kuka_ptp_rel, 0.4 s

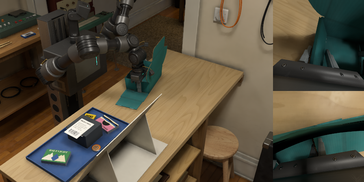R joints 130 -2 -114 85 -67 39 166, 523 -10 865, 6 1 -100, 20 -98 0, 2. L joints 156 10 -129 142 -52 -5 41, 453 173 882, 63 9 -78, 20 -98 5, 45. Torso joints 455. Base. Camera 1380 -1246 1879, -48 67 -56, 82 57 -1

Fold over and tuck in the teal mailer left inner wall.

R: GRIP(0.3)
L: PTP_REL {A1 -2.43, A2 1.88, A3 2.48, A4 -0.78, A5 -3.57, A6 0.20, A7 -0.83}
L: GRIP(45.2)
